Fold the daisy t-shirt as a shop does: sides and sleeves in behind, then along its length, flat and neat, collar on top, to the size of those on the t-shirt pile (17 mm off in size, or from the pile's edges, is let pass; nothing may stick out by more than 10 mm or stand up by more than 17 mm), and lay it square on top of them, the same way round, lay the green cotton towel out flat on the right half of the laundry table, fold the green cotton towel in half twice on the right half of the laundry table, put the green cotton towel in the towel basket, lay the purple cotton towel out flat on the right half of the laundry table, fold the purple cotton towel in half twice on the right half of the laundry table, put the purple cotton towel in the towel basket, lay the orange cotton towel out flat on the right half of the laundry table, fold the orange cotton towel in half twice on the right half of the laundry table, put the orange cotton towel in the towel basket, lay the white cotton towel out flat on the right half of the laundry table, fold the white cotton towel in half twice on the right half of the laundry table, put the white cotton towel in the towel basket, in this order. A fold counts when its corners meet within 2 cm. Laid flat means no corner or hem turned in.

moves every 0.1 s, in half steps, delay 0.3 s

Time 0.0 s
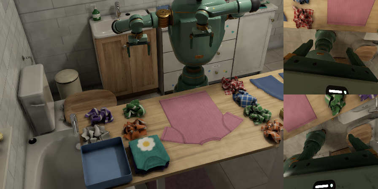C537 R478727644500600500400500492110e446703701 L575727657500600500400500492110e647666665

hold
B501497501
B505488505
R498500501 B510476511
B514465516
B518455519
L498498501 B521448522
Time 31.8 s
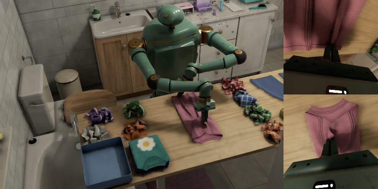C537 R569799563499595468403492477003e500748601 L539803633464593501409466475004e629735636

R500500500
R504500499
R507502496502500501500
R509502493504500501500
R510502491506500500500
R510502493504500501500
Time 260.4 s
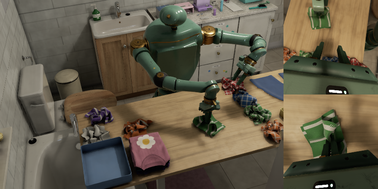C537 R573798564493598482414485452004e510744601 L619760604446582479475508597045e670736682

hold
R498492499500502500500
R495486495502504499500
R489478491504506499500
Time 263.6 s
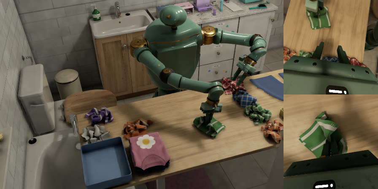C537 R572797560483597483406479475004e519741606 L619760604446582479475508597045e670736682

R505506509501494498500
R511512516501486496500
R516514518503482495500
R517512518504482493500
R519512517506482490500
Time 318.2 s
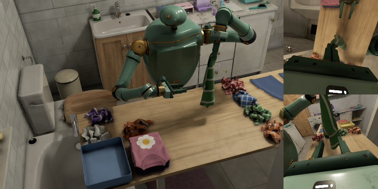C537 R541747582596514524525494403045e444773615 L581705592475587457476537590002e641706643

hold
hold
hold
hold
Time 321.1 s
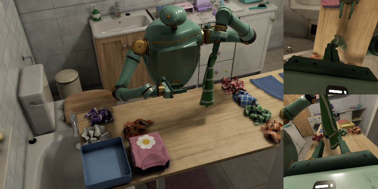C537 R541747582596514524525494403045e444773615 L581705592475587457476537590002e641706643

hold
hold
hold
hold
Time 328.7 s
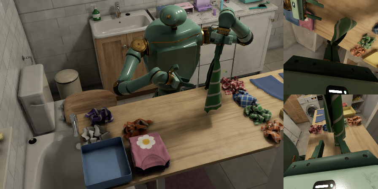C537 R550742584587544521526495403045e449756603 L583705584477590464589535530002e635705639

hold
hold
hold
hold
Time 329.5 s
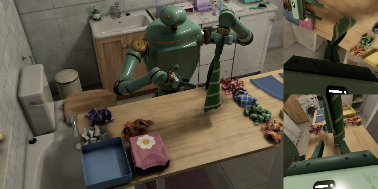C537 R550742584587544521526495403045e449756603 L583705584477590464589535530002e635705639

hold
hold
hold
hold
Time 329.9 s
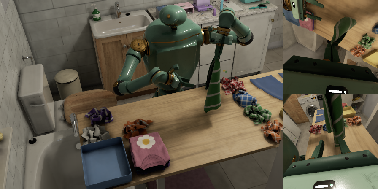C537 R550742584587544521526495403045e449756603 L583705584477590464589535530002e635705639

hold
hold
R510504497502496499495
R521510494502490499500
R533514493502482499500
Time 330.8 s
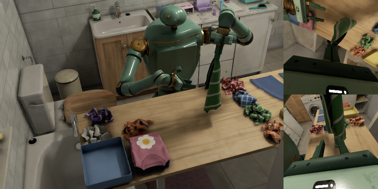C537 R554744583586544528533496406040e454757601 L583705584477590464589535530002e635705639

R541520505504470501500
R531516508502482499500
R523512508502492499500
R520512511
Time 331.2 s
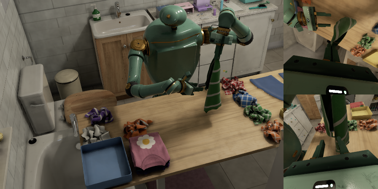C537 R565749582576542550555500416040e473755597 L583705584477590464589535530002e635705639

R520510513
R521510517
R520508519
R513506517
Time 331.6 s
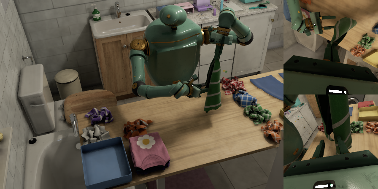C537 R570752584573541555560501420040e477755597 L583705584477590464589535530002e635705639

R506502513
R502500508
hold
hold
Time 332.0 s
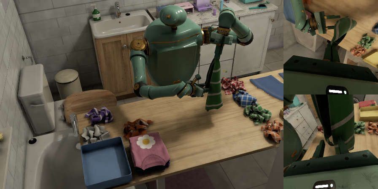C537 R574754587573541555560500420040e479757598 L583705584477590464589535530002e635705639

hold
hold
hold
hold
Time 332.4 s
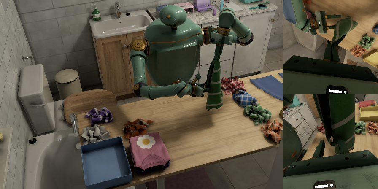C537 R574754588573541555560501420040e479758598 L583705584477590464589535530002e635705639

hold
hold
hold
hold
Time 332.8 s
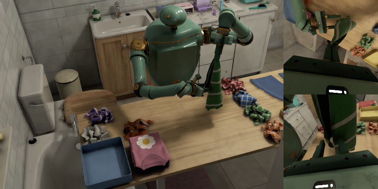C537 R574754588573541555560501420040e479758598 L583705584477590464589535530002e635705639

hold
hold
hold
hold
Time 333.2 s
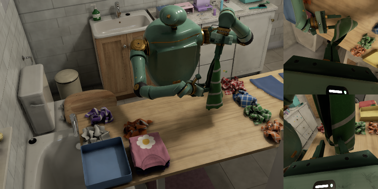C537 R574754588573541555560501420040e479758598 L583705584477590464589535530002e635705639

hold
hold
hold
hold
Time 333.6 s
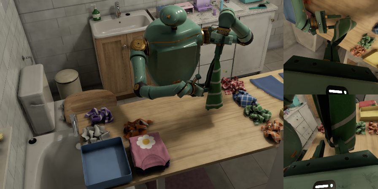C537 R574754588573541555560501420040e479758598 L583705584477590464589535530002e635705639

hold
hold
hold
hold
hold
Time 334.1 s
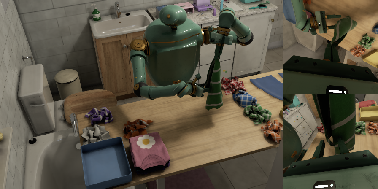C537 R574754588573541555560501420040e479758598 L583705584477590464589535530002e635705639

hold
hold
hold
hold
hold
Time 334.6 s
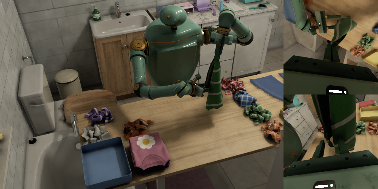C537 R574754588573541555560501420040e479758598 L583705584477590464589535530002e635705639

hold
R498500501500500500495
hold
R497498503500500500495
hold
R499498502498500501495
hold
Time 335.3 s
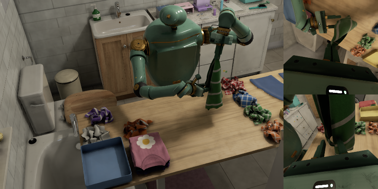C537 R574754588573541555560501420030e479758598 L583705584477590464589535530002e635705639

R501498502500500500495
hold
R499500502500500500495
R498500501
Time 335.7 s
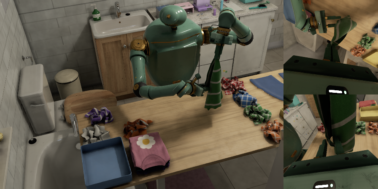C537 R574754588573541555560500420020e479758598 L583705584477590464589535530002e635705639

R500498500500500500495
hold
R501498502500500500497
hold
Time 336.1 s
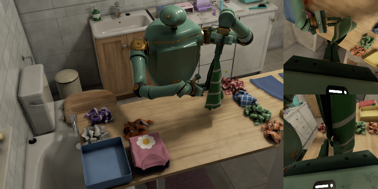C537 R573754588573541555560500420010e479758598 L583705584477590464589535530002e635705639

R499500502500500500497
hold
hold
hold
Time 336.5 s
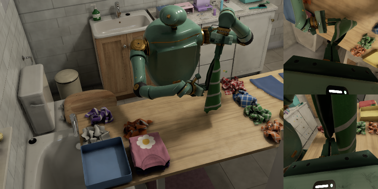C537 R574754588573541555560500420002e479758598 L583705584477590464589535530002e635705639

R499498502
R497498503499500498505
R497498503
R497498503500500500500
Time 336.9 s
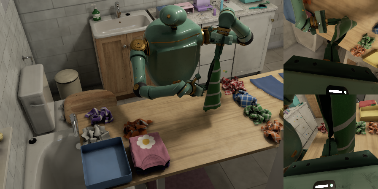C537 R574754588573541555560500420002e479758598 L583705584477590464589535530002e635705639

hold
hold
hold
hold
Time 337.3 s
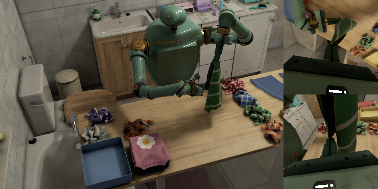C537 R573754589573541555560500420002e478758598 L583705584477590464589535530002e635705639

hold
hold
hold
hold
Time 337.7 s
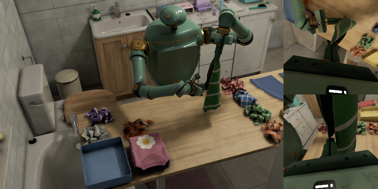C537 R573754589573541555560500420002e478758598 L583705584477590464589535530002e635705639

hold
hold
hold
hold
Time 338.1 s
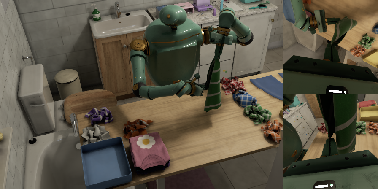C537 R573754589573541555560500420002e478758598 L583705584477590464589535530002e635705639

hold
hold
hold
hold
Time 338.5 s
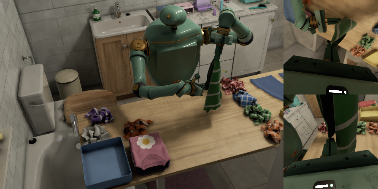C537 R573754589573541555560500420002e478758598 L583705584477590464589535530002e635705639

hold
hold
hold
hold
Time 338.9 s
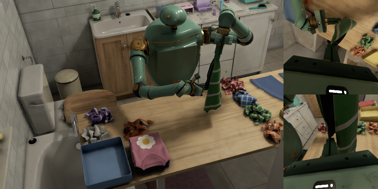C537 R573754589573541555560500420002e478758598 L583705584477590464589535530002e635705639

hold
hold
hold
hold
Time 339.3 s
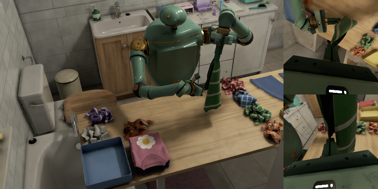C537 R573754589573541555560500420002e478758598 L583705584477590464589535530002e635705639

hold
hold
hold
hold
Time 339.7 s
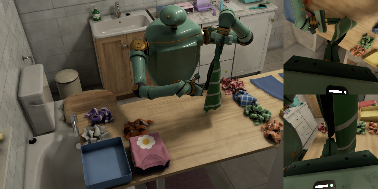C537 R573754589573541555560500420002e478758598 L583705584477590464589535530002e635705639

hold
hold
hold
hold
hold
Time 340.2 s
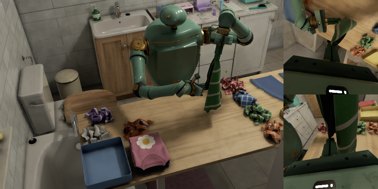C537 R573754589573541555560500420002e478758598 L583705584477590464589535530002e635705639

hold
hold
hold
hold
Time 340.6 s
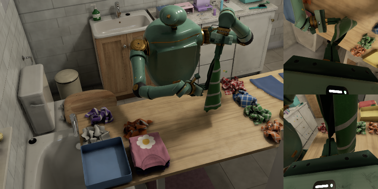C537 R573754589573541555560500420002e478758598 L583705584477590464589535530002e635705639

hold
hold
hold
hold
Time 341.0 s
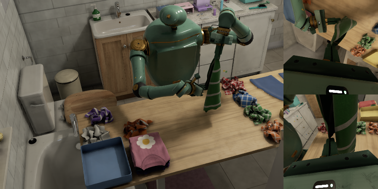C537 R573754589573541555560500420002e478758598 L583705584477590464589535530002e635705639

hold
hold
hold
hold
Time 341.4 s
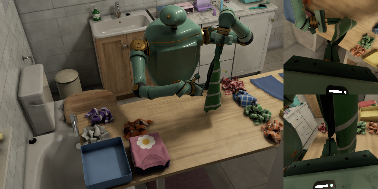C537 R573754589573541555560500420002e478758598 L583705584477590464589535530002e635705639

hold
R493496496496502501500 L500498500501492502500
R486492487492506502500 L501500496501484504500
R480488481490508503500 L502500493500478508500
R477486475487510504500 L505500488501472510500
